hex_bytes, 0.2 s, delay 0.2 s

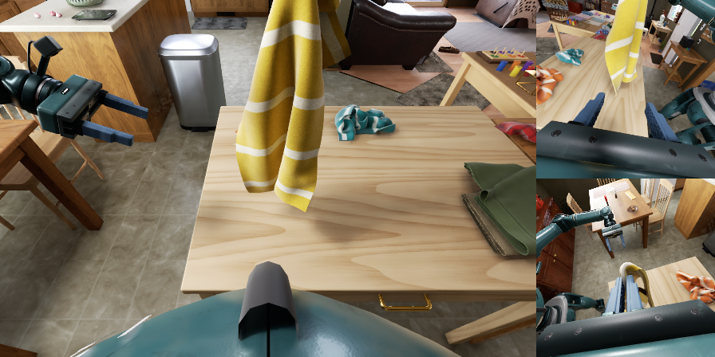R 64 42 406, -76 65 7, 9 0 100, 6. L -246 284 388, 91 42 0, 0 0 -100, 70. Base. Head 0 48. Camera 1419, 0 74 67, 100 0 0

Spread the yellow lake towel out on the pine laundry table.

800800800800800800EF78008008008008008005CE7FB841802800800
